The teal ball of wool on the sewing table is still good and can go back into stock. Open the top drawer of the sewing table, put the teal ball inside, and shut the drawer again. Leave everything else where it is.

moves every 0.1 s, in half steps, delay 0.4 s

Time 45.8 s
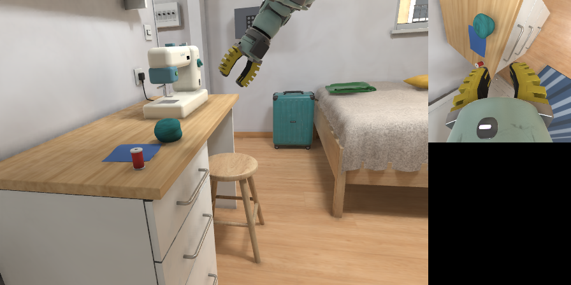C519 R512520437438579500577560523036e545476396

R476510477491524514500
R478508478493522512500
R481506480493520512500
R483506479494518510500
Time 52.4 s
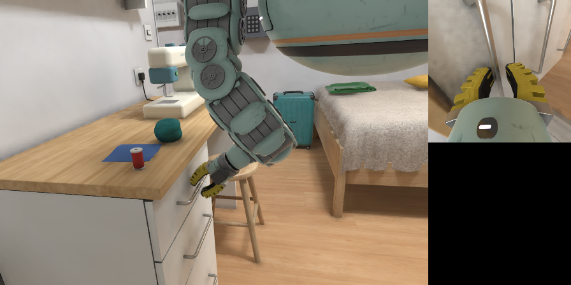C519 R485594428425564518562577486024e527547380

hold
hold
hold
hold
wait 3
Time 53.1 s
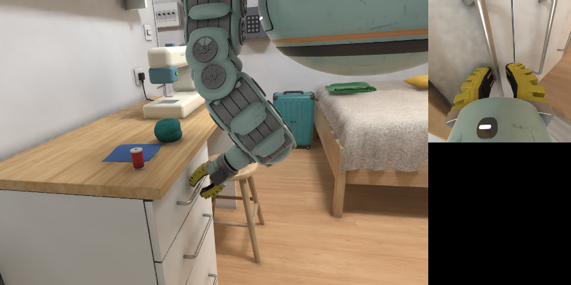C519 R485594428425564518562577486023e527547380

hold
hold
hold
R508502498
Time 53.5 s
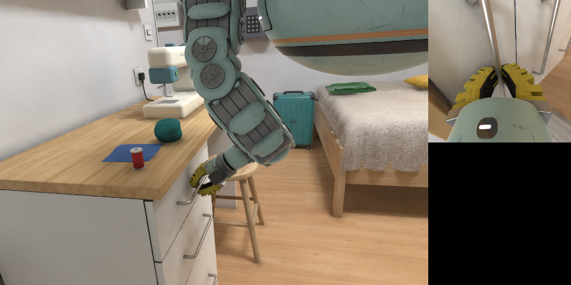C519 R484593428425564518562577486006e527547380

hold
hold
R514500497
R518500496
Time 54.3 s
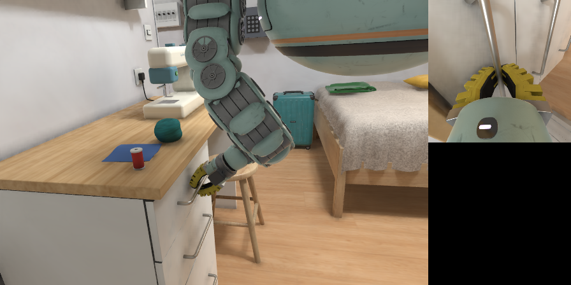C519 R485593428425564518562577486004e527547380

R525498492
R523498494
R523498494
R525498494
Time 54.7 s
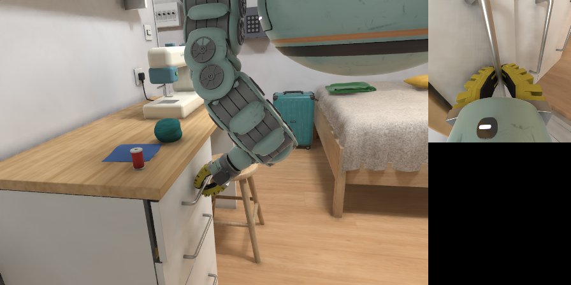C519 R488594428425564518562577486003e528547379

R529496493
R529496493
R529494493
R527494494
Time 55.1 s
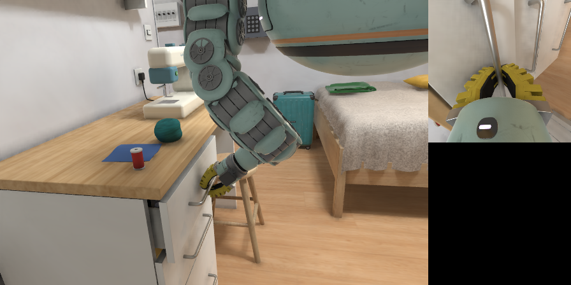C519 R493594427425564518563577486002e530546379

R527494494
R527494494
R527494494
R529494493
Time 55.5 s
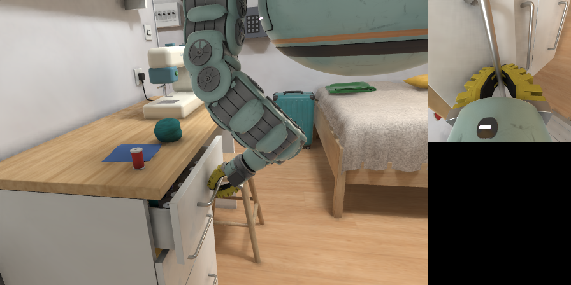C519 R498594425425564518562577486002e533545378

R529494493
R529492493
R529492493
R529492493
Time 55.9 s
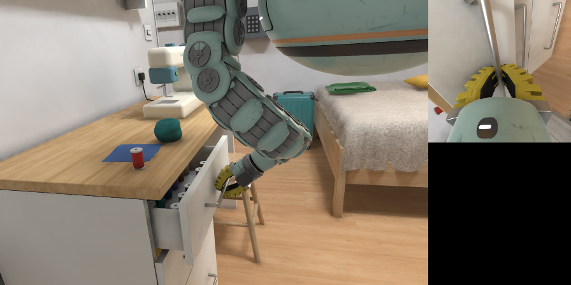C519 R503594424425564518562577486002e535544378

R531494491
R533494490
R535494492
R533494492
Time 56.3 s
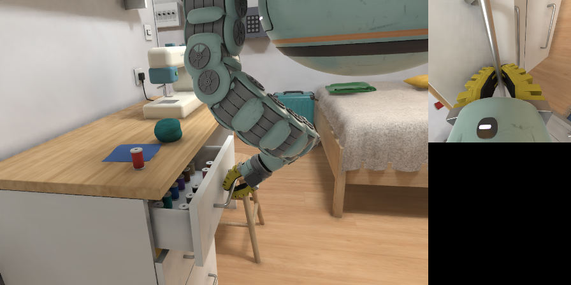C519 R508594423425564518562577486002e536543378

R531496493
R529496491
R531496491
R533494490
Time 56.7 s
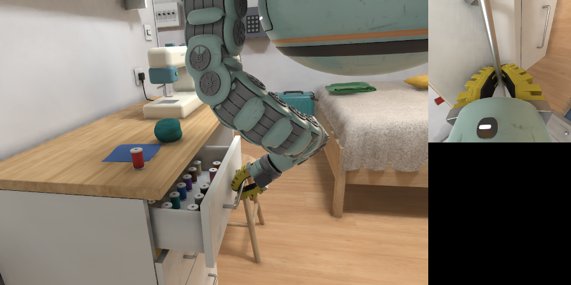C519 R514594422425564518562577486002e539543378

R533494490
R531494491
R531496491
R531494491
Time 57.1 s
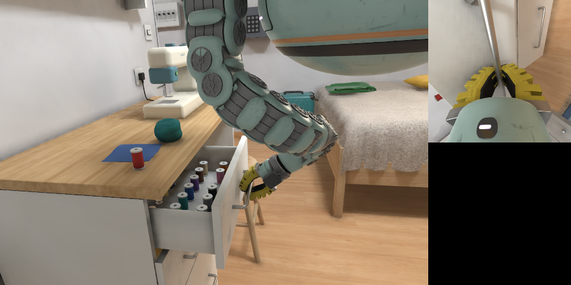C519 R520594420425564518562577486002e542542379

R531494491
R531494493
R531494493
R529492493
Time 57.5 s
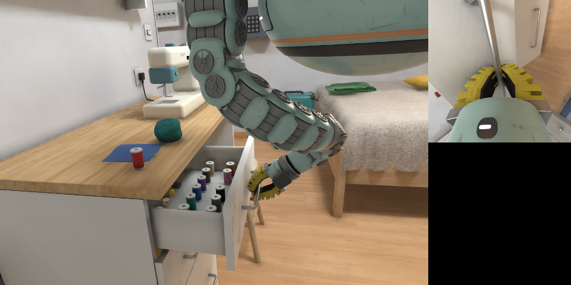C519 R525594419425564518562577486002e544541380

R529492493
R527492494
R526494496
R526494496
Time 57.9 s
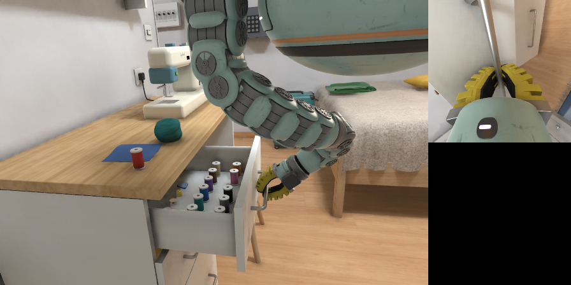C519 R530594418425564518562577486002e546540381

R524492496
R522492497
R522492497
R522492497
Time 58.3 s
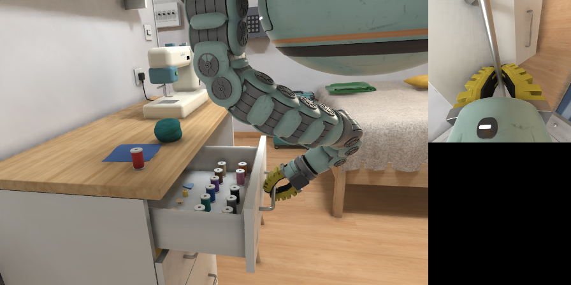C519 R535594417425564518562577486002e549539384

R522492497
R520492497
hold
hold
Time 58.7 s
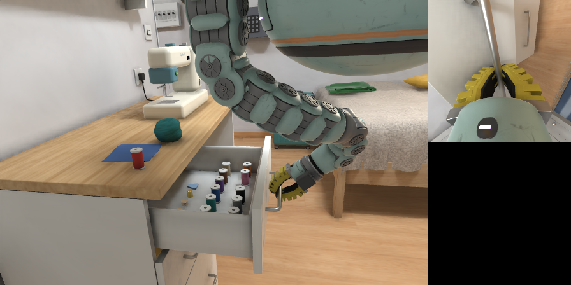C519 R539594416425564518562577485002e551539386

hold
R506492501
R510492500500500498500
R516494498499500496500
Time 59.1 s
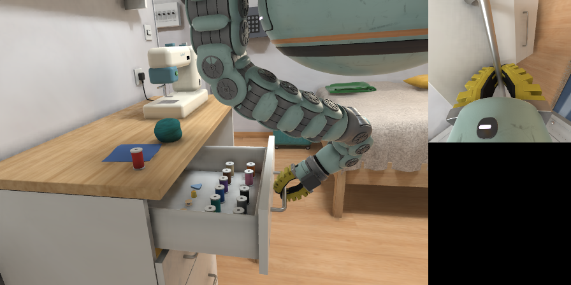C519 R541594415425564518562577485002e552538387

R520494497
R522494497499500496500
R519494495499500496500
R518494496499498494500
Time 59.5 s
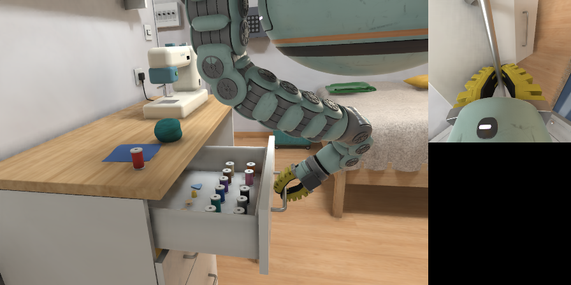C519 R541594415425564518562577485002e552538387

R518494496
R518494496499500496500
R519494495499500496500
R519494495499500494500
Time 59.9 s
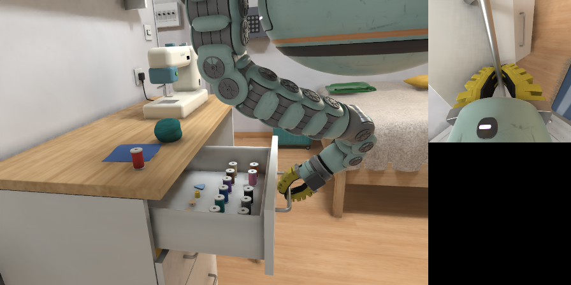C519 R544594415427566518564575485002e553537388

R519492495
R518492496499500496500
R518494496499500496500
R518494496499500494500
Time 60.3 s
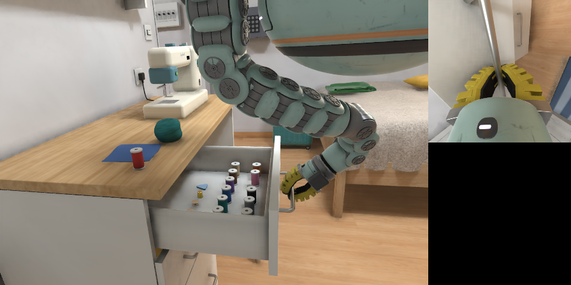C519 R546594414428567517565574485002e554536389

R519494495
R519494493499500496500
R521494493497500497500
R521492493497500495500
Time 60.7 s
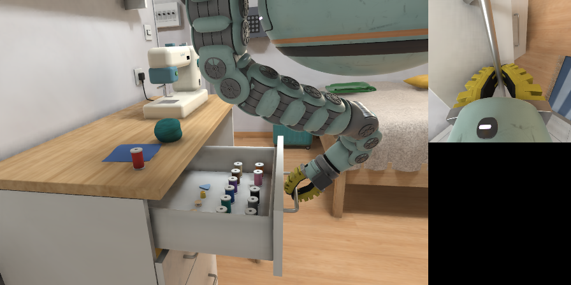C519 R548594414430569517567572485002e555535390

R521492493
R519492493499500496500
R519492493499500496500
R519494493499500494500
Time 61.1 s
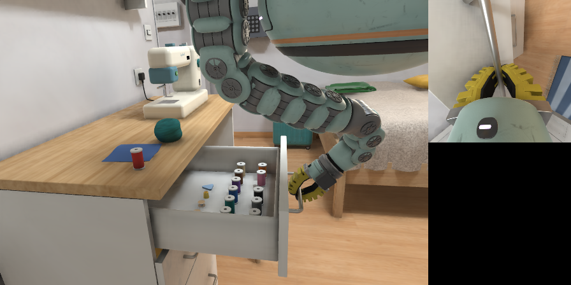C519 R551594413431571517569571484002e556534392

R521494493
R520492491497500497500
R521492493497500497500
R519494493499498494500
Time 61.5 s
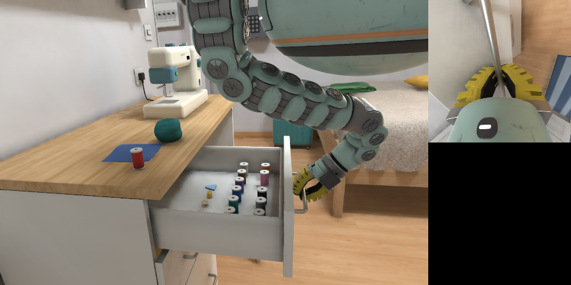C519 R553594412433572517570569484002e557534393

R519494493
R521494495497500495500
R523492494
R523492494499500494500
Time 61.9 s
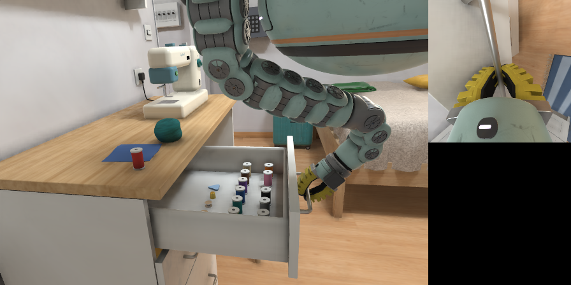C519 R556594412434574516572568483002e558533395

R521492493
R521492493499500496500
R521492493499500496500
R521494493499500494500
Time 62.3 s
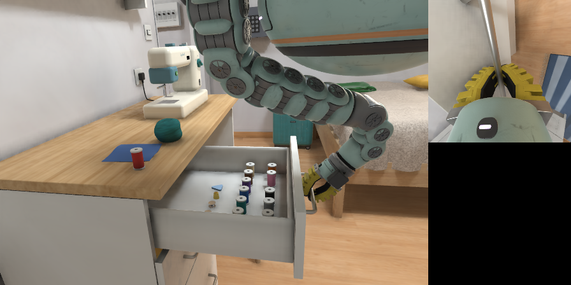C519 R558594411436575515573566483001e559532396

R519492493
R517492494497500497500
R517492494497500497500
R519492493
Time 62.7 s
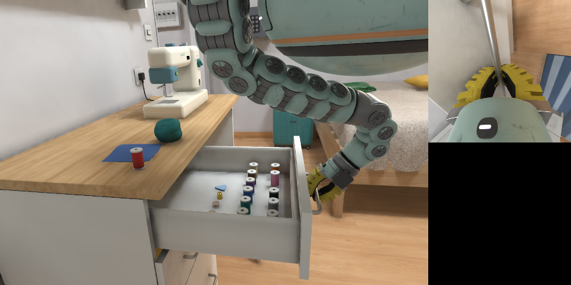C519 R561594411438577515575564483001e560531397

R519492493499500496500
R521492493499500494500
R519492493
R519492493499500496500
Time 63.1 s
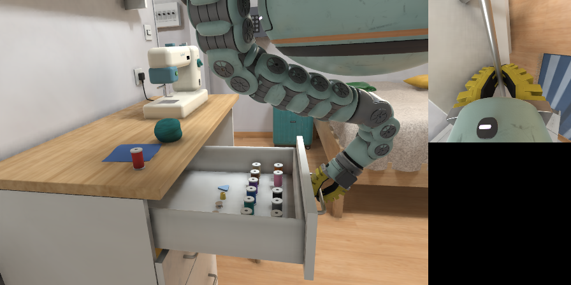C519 R563594410439578514576562483001e562531397

R521492493499500496500
R521492493497500495500
R523492493
R523492493499500496500
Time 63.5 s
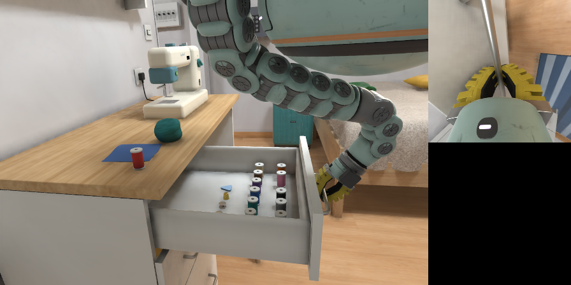C519 R565594410441579514578561483001e563530397

R523492493499500496500
R521492493499500494500
R518492496
hold
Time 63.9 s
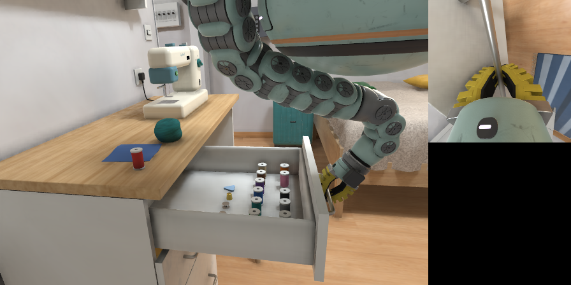C519 R567594409442581513579559482001e564530398

hold
R504500501500500500500
hold
hold
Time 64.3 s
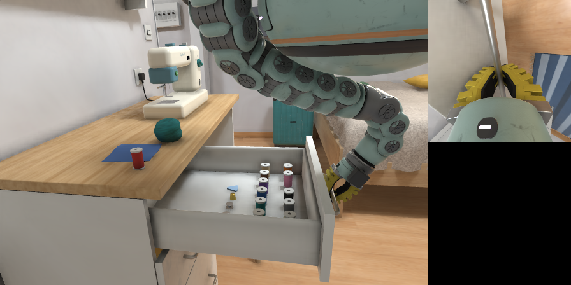C519 R570594408444582513580558482001e565529398

hold
R502500501500500500500
hold
hold
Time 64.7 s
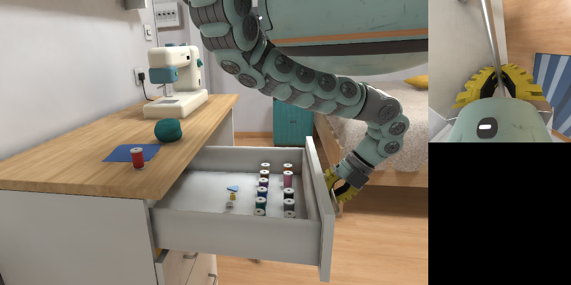C519 R569595409443581514579558482000e565529398

hold
R502500501500500500500
hold
hold
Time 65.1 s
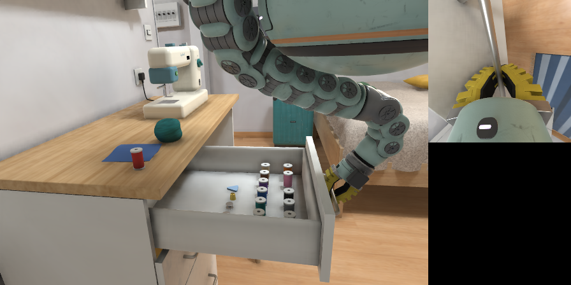C519 R569595409443581514579559482000e566530398

hold
hold
R502500500500500500514
R502500500500500500512
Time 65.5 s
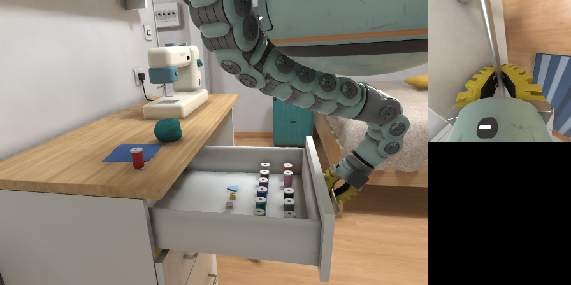C519 R569595409443581514579559482000e566530398

hold
hold
R494498501
hold
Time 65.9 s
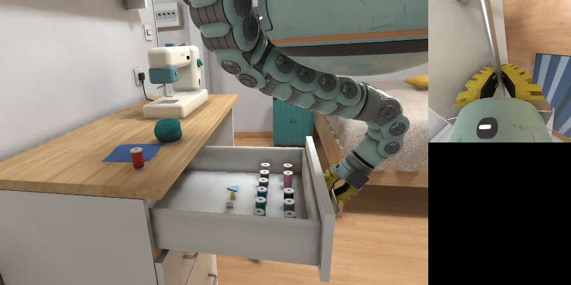C519 R569595409443581514579559482000e566530398

hold
hold
R496500501500500500500
Re493508489
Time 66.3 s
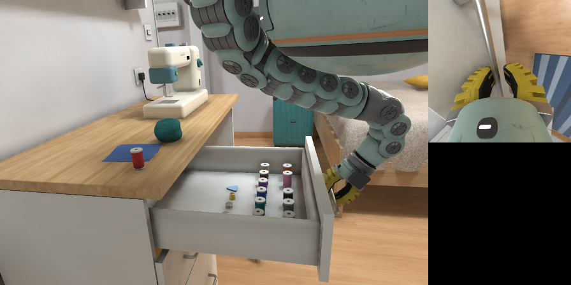C519 R570595409444581514579558482018e566529398

R496500501498500499500
R494500501e489512486
Re490512486
hold
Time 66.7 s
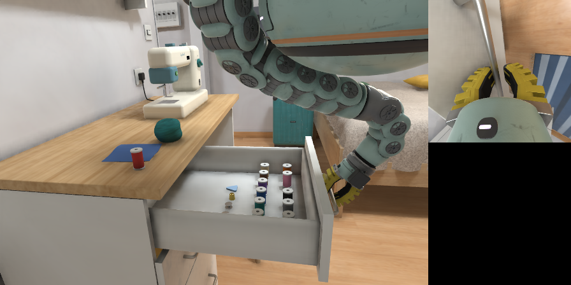C519 R570595409444582514580558482018e565530398

R496498501500500500500
R505488495500500498500
R514478490499500496500
R518478490499500494500
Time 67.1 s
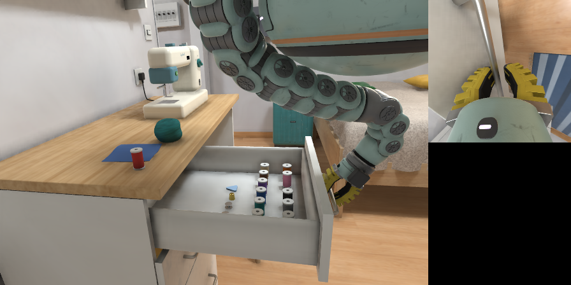C519 R570595409445582513580557481018e564532396

R515482492497500495500e499486496
R509484494497500495500e500486498
R509482496498502492500e497482497
R512482497498500492500e496482499
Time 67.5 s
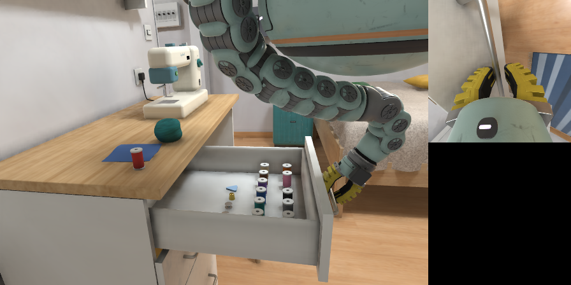C519 R572592407447584513582555481020e564530393

R512484499499500494500e499484502
R508490500
hold
hold
